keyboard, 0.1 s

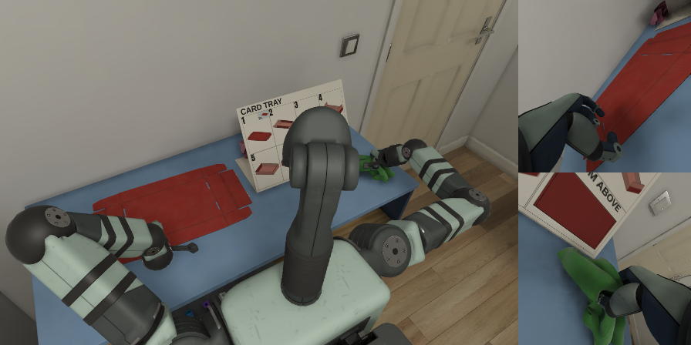R 415 879 898, 0 100 8, 1 -8 100, 0, tips 14 39 101, 17 52 106, 3 52 106, -11 49 104. L -278 829 550, -11 97 24, 41 26 -87, 20, tips 14 -17 90, 14 -61 91, 5 -37 63, -8 -33 55. Base. Camera 911, 0 71 71, 100 0 0

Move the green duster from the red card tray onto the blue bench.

R> z59 thumb -1 -6 -2 index 0 3 -1
